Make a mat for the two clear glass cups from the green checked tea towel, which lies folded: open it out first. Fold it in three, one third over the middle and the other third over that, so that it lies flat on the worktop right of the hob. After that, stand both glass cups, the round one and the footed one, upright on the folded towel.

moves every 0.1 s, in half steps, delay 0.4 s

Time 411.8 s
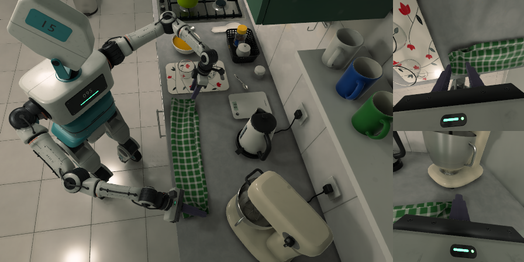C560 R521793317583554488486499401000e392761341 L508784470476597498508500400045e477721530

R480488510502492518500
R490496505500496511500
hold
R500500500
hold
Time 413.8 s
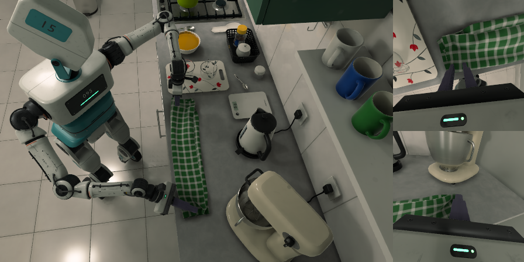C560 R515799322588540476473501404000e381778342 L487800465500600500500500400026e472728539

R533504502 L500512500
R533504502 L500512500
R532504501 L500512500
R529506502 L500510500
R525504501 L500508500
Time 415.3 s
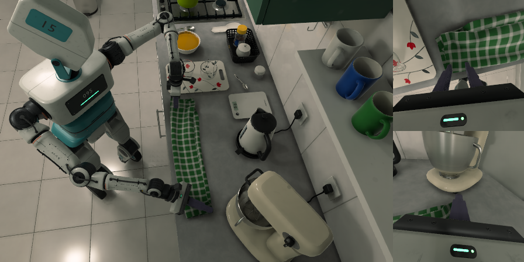C560 R529796321587543477475500403000e395765347 L487798466499600500501500400052e471728540

R455480501505482532500 L517466511501490504500
R456482499504482529500 L516468510501492504500
R467486498503486522500 L512474509501494504500
R477490500503490516500 L511480506501496503500
R487496502 L505490504
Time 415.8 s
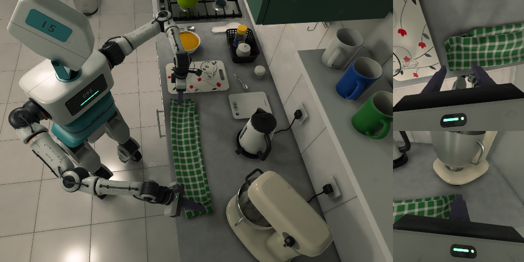C560 R519791321577563490489498401000e394757341 L491789468494600499509500400080e471728540

R496498501501500504500
L500500500
R500500500500500500500
hold
hold
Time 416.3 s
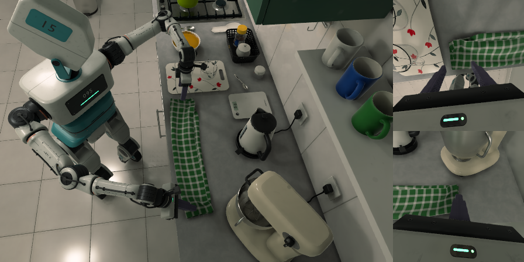C560 R511788321565576500500500400000e396748341 L494782470491600499514500401080e471727540

R485492499501498504528 L513514494499500497472
R465482496498496510540 L527530484499500496460
R443470492499494515540e471476468 L541548475500498494460
R426464492499492519540e468472465 L552560468501498492460
R420460492499492521540 L551562470502500490468
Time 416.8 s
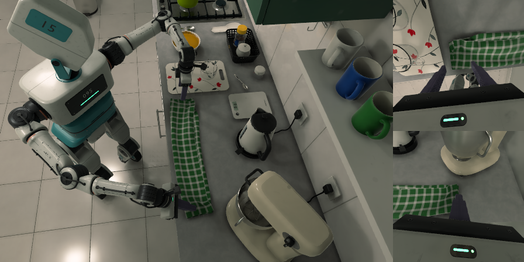C560 R510787321564577501500500400000e395748340 L495782470492600499514500401080e471727539

R423464495499492521540 L544556473501500492500
R427468495499492521540 L527546484499500496500e511496483
R431472496500492523540 L511536493
R434474495498492523540 L503530497499500497500
R436476494499494521500 L502530501
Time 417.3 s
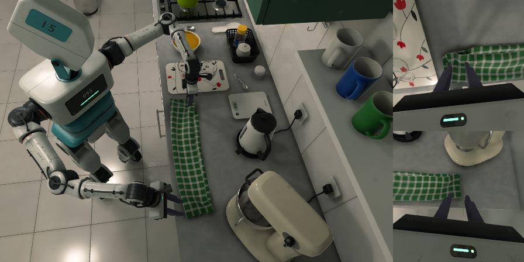C560 R493778319552585503506499400059e387742332 L506797463498600500515501401023e478726531

R448482496500496517500 L502522501
R463486497500496513500 L502514501
R479494499 L501498503
L499482504
L499460504
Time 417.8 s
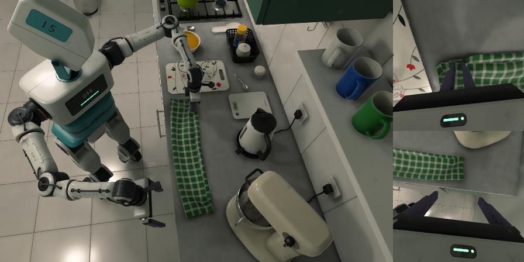C560 R475771318535594504513500401128e383736329 L509806462499600500515500401020e479727529

L499446504
R500498500 L499452504
L499466502
L501484503
hold
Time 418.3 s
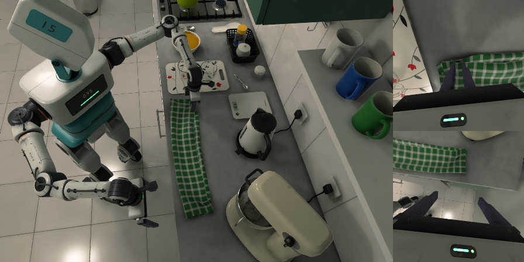C560 R471770318531595505514500401128e383736328 L509801462500600500515500401020e477726531

L500500500
hold
L499498502500500500533
L499492508501498498500
L496482518501496498540
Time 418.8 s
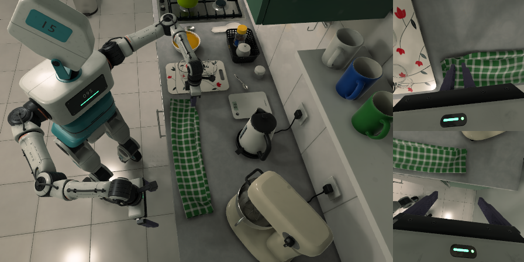C560 R471770318531595505514500401128e383736329 L509795463500600500515500401020e477725531

L493468531501492496540
L490456545499488496540
L487448559502484494540
L487444572503482492540
L486450580503482492532
L486464586504482495521
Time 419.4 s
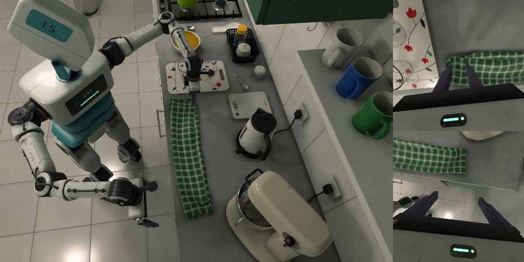C560 R471770318531595505514500401128e383736329 L508790468502600500519500402052e475726534

L487480593504480495500
L488492598505480493507
L488498591506482494500
L490502586506484496500
L492502580506486496500e449520528
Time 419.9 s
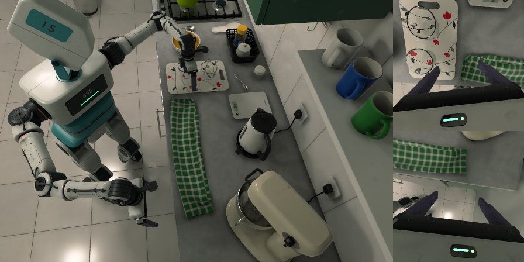C560 R471770318531595505514500401128e383736329 L504777492509600503537499407121e461736550

L492502576504486495500e445506529
L493502561503488497500e456502522
L495500543503490499500e474504512
L497500525503494499500e482500508
Le492498504
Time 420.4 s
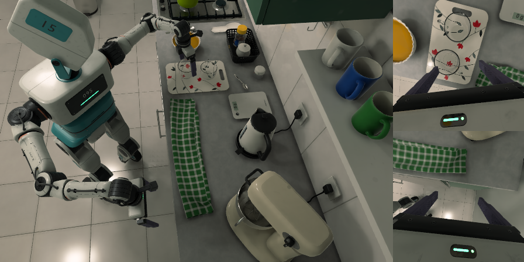C560 R471770318531595505514500401128e383735328 L501777515514599507551499414128e446745559

hold
hold
L500500500
hold
L500506500
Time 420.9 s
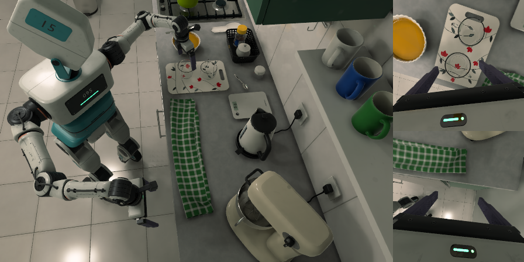C560 R471770318531595505514500401128e383735328 L501777521515598509555500416128e442745561

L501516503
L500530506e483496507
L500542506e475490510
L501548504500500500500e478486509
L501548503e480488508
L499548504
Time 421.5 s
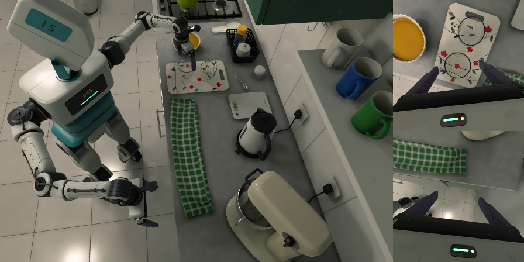C560 R471770318531595505514500401128e383735328 L501779522515598510555500416128e440745562

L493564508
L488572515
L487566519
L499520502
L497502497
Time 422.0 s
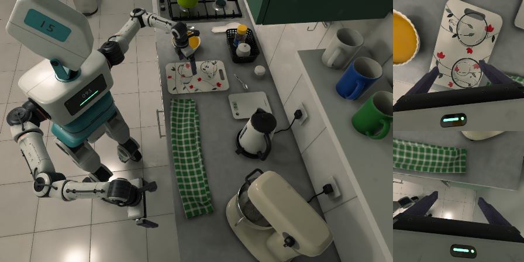C560 R470770317531595505514500401128e383735328 L503788521520598505555493417128e434743564

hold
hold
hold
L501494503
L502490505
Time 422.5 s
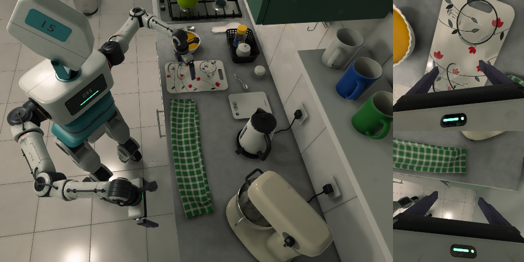C560 R471770318531595505514500401128e383735328 L501798523515598509555500416128e434742564

L504482508
L505476508499504502500
L504474506500510506500
L499476502500516511500
L495480496500524513500
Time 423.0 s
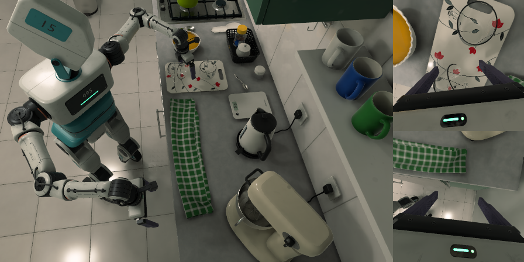C560 R471770318531595505514500401128e383735328 L501797523515598510555500416128e434742564

L492482493501530515500
L492482493500532517500
L492482493500532517500e526478492
L492482493500530517500e524476492
L490484492500530517500
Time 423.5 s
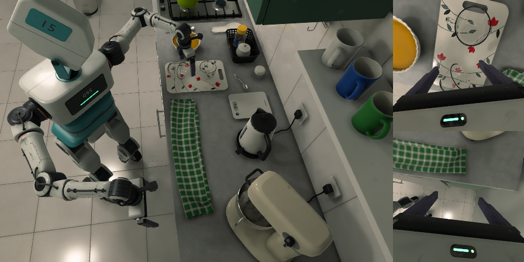C560 R471770318531595505514500401128e383735328 L501790524508599507541504409128e438741563

L491488495500532517500
L489496496499532519500
L489500496500530517500
L489504496500530517500
L488506498500532517500
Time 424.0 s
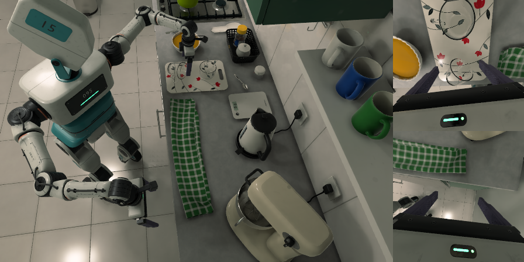C560 R471770318531595505514500401128e383735328 L499785522493600507511508401128e445737560

L490506498500532517500
L487506500500532517500
L488506498500530517500
L490504498500528517500
L490504498499528515500
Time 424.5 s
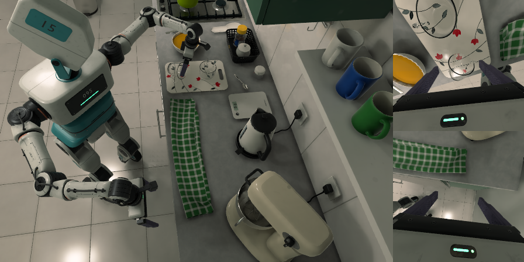C560 R471770318531595505514500401128e383735328 L496786521480597511479507402128e451736557

L492504499498522510500
L496502499500514506500
L498502499501506504500e504484495
hold
L500500500
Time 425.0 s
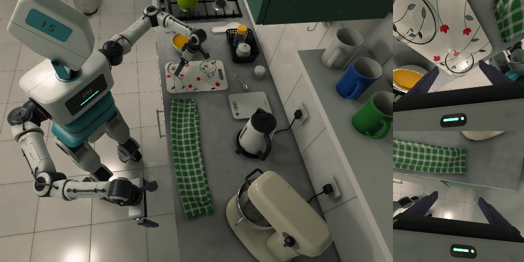C560 R471770318531595505514500401128e383735328 L493787521469593518452501412128e455732555

hold
hold
L497508503
L492516504
L487526506
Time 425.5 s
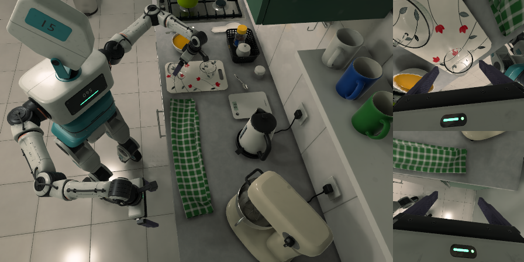C560 R471770318531595505514500401128e383735328 L492787520468593519448500414128e455730554

L486536510
L484540509
L484538509
L487530506499500497500
L492520505
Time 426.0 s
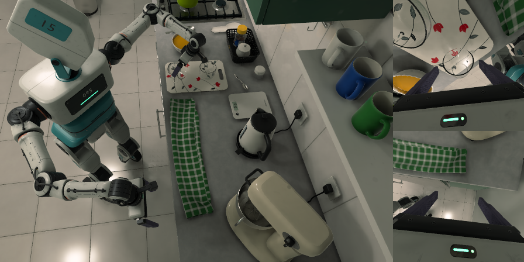C560 R471770318531595505514500401128e383735328 L490793522467593520448500414128e453728556

hold
L500502500
hold
hold
L500500500500500500494
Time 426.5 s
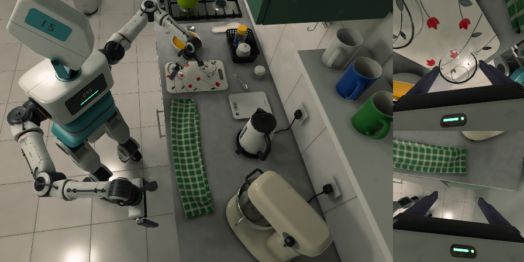C560 R471770318531595505514500401128e383735328 L487800524468593519448500414128e450726557

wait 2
L500500500500500500494
hold
L500500500500500500494
hold
L500500500500500500494
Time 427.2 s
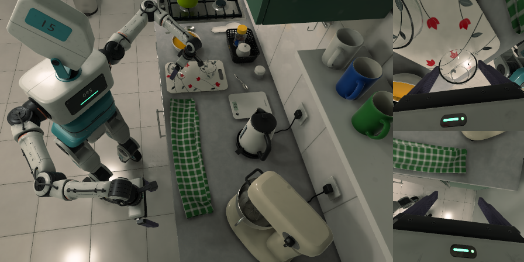C560 R471770318531595505514500401128e383735328 L487800523468593519449500414116e450726557

hold
L500500500500500500494
hold
L500500500500500500494
hold
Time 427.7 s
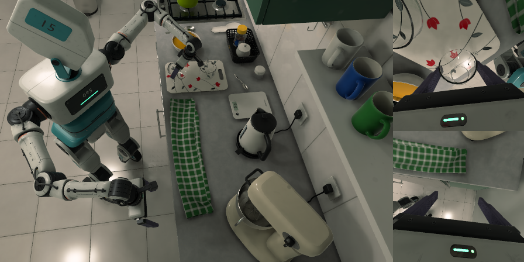C560 R471770318531595505514500401128e383735328 L487800523468593519449500414104e450726557

L500500500500500500494
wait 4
L500496500
L500490500
L500480500499500497500
R500500500 L501472498496500492500
L502468494492500487500
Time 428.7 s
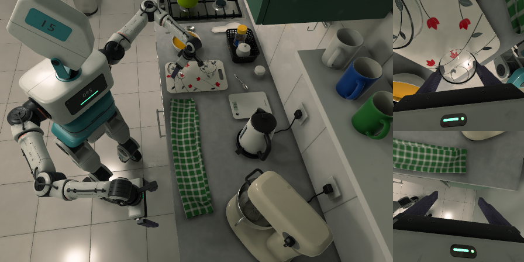C560 R471770318531595505514500401128e383735328 L487800523468593519448500414095e450726557

L503466491488500481500
L503474492487500483500
L501486496493500491500
hold
hold
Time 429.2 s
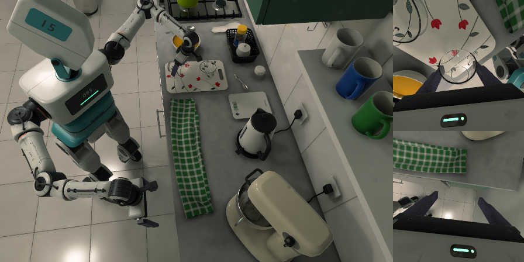C560 R471770318531595505514500401128e383735328 L487793522478597514449501414095e443722560

hold
L502496490501500498500
L506494477498502495500
L512490460496504494500
L517486442493504491500
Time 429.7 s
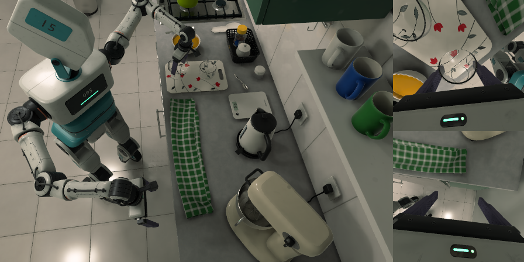C560 R471770318531595505514500401128e383735328 L488791522482598510449500414095e440721561

L520484427492506487500
L522482416490506486500
L521480412488506485500
L522482410488506485500
L523484408488508485500
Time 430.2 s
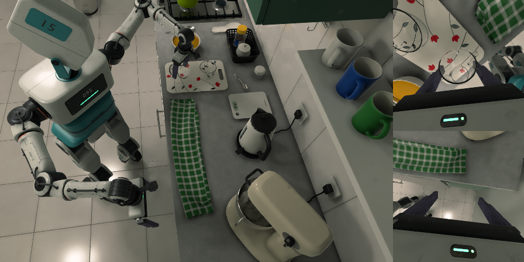C560 R471770318531595504514500401128e383735328 L491789509491599507446501416095e446724559

L521488406488508485500
L518492402486508484500
L517496400486510484500
L517498400486510484500
L515498399486508484500
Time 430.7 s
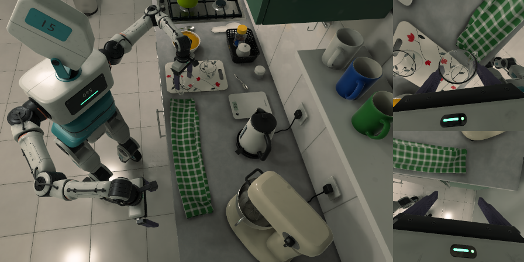C560 R471770318531595504514500401128e383735328 L497784484505600497440500420095e459732551

L515498399486508484500
L516498397486510484500
L516498397486510486500
L513500398484508486500
L511502400485508484500
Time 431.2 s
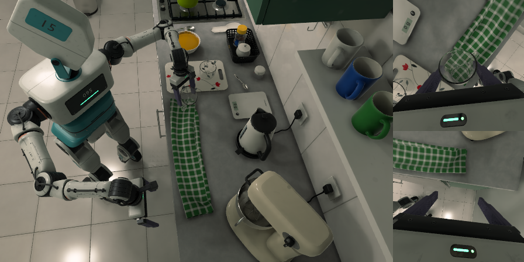C560 R471770318531595504514500401128e383735328 L502784456519597484434500425095e474743537

L511502400485508484500
L510504397484506486500
L510506397483506488500
L509506399484506486500
L508506401484506486500
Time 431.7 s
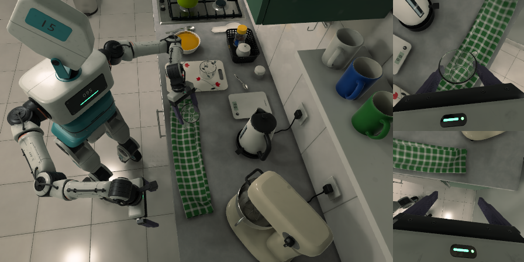C560 R471770318531595504514500401128e383735328 L505784428530590469428500430095e483751519

L507506398484506486500e507518439
L509506399484504486500
L509506405486504486500
L509510412487504489500
L508514420488504491500
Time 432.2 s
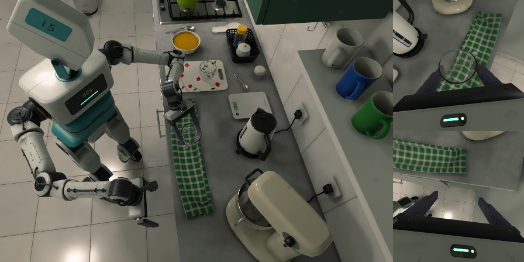C560 R471770318531595504514500401128e383735328 L508786400539580455424500434095e486758501

L506516430490504492500
L505518444494502494500
L505516457495500496500
L504512472
L502508482
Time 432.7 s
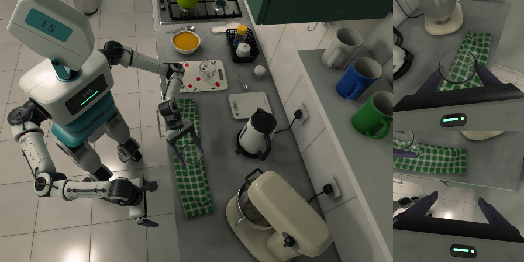C560 R471770318531595504514500401128e383735328 L510790376545570445422500437095e485763485

hold
hold
L500498500499500497500
hold
hold
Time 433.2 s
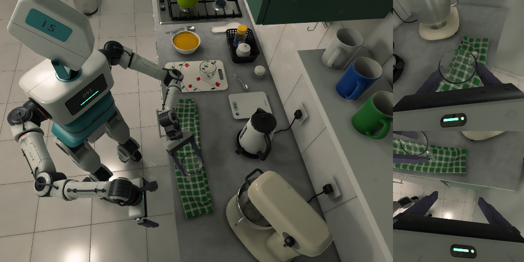C560 R471770318531595505514500401128e383735329 L510793368546569443422500437095e483765479

L499506502
L497512501
L498518499
L498518499
L497516501
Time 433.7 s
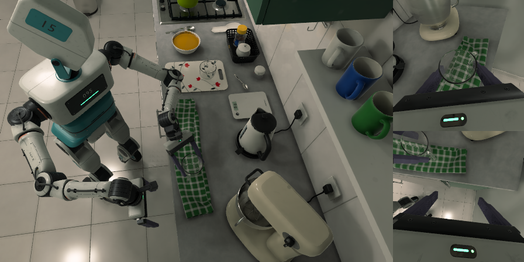C560 R471770318531595505514500401128e383735328 L510793368547568443422501437095e483766479

L499510502
hold
L500500500
hold
hold
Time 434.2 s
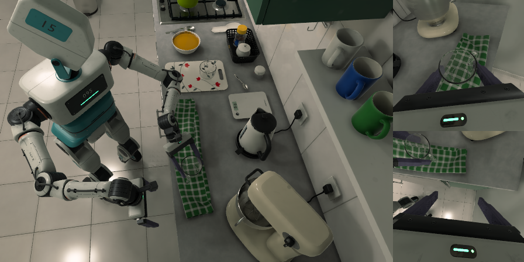C560 R471770318531595505514500401128e383735328 L510798368547568443422500437095e482768480

L500502500500500500533
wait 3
L500500500
hold
L497494501
L496484505
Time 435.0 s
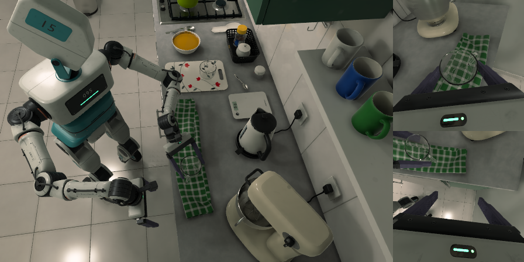C560 R471770318531595505514500401128e383735328 L510798368547568443422500437120e482768480

L492468510e509480503
L488452515
L485442518
L485440518
L488448515
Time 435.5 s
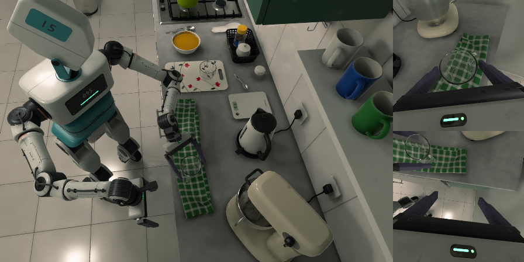C560 R471770318531595505514500401128e383735328 L509795369547568443422500437128e483766480

L491464512
L495478507
hold
hold
hold
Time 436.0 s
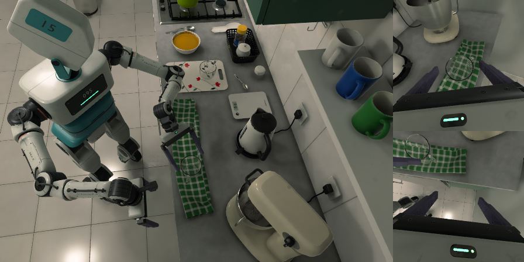C560 R471770318531595505514500401128e383735329 L506782373547568443422501437128e485761481

L502498513503500503500
L504494531505500504500
L506488553508502507500
L509484574511502510500
L510480589515502512500
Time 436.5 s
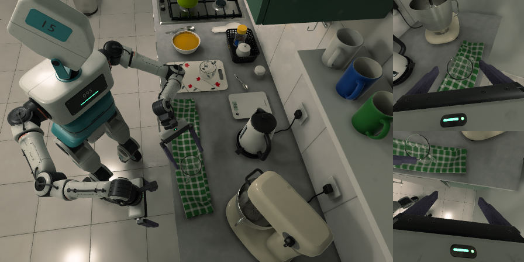C560 R471770318531595505514500401128e383735329 L505779375546569444422500437128e486760482

L513480598517504512500e506466566
L514478603517504512500
L513478605516502514500
L512480602516502514500
L514484603517502512500
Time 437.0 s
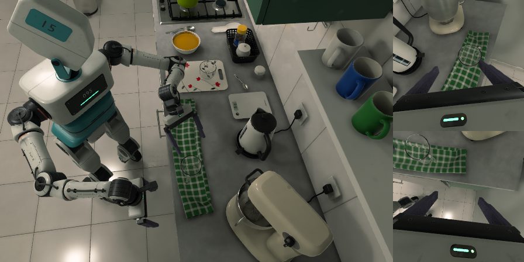C560 R471770318531595505514500401128e383735328 L508775393540577450421500438128e487756492

L517490604516504510500
L519496605514504509500
L519504605512502509500
L520508603512502509500
L522508604511504506500
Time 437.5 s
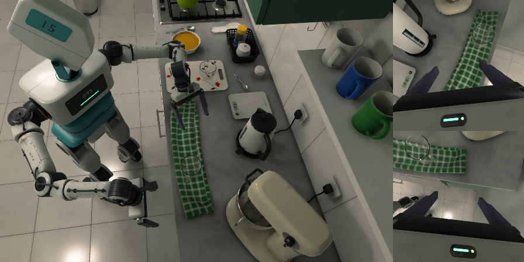C560 R471770318531595505514500401128e383735329 L512769424528588461419500441128e485747515

L522508604511504506500
L522508604511504506500
L520508603511504506500
L520510603509504505500
L522508604509502505500
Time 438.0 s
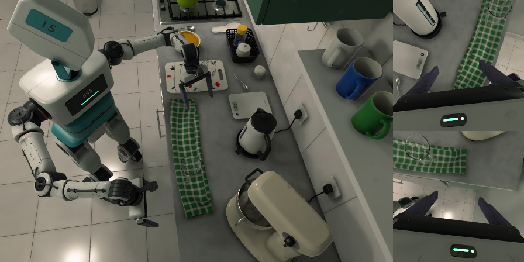C560 R471770318531595505514500401128e383735329 L518771453521593469417500444128e476743534

L522508604511502506500
L522508604511504506500
L520512603511504506500
L520516603509502505500
L519524600507500505500
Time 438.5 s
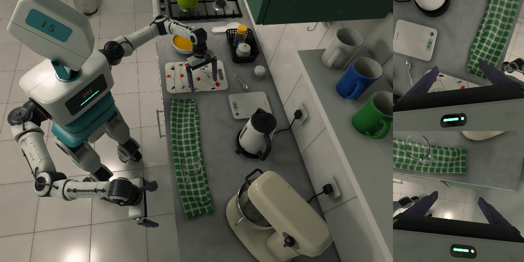C560 R471770318531595505514500401128e383735329 L524773481515596477415500447128e465737547

L518528596508500503500
L515530586506500502500
L515530576504500501500
L511524557
L506514536
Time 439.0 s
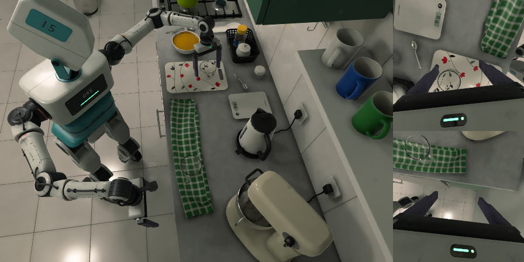C560 R471770318531595505514500401128e383735329 L529779509509598483414499450128e458731553

L503508516503500499500
hold
hold
hold
L497512503
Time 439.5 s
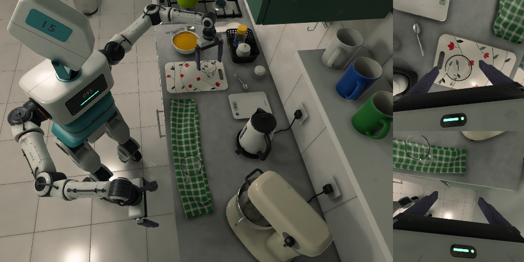C560 R471770318531595505514500401128e383735329 L532784522509598485414500450128e455729554

L496526505
L498540506
L499548502
L498552499
L499550502
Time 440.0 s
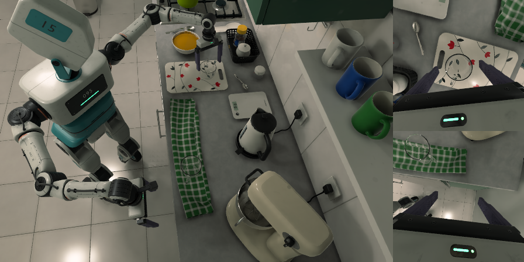C560 R471770318531595505514500401128e383735329 L531787523509599485414500450128e454728555

L499538502500498500500
L500528500
hold
L500504500
L500500500
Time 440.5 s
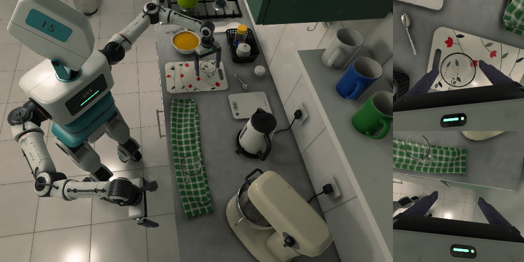C560 R471770318531595505514500401128e383735329 L531800523509599485414500449128e454728555

hold
L500500500500500500497
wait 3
L500498500500500500497
hold
L500500500500500500497
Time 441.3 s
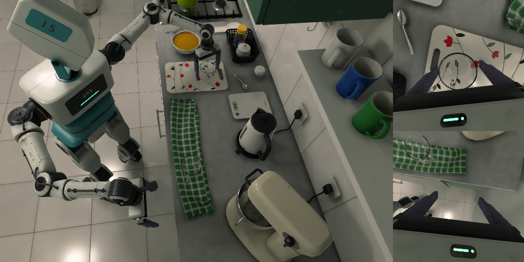C560 R471770318531595505514500401128e383735329 L531802523509599485414500449127e454728555

hold
L500500500500500500497
hold
L500500500500500500497
hold
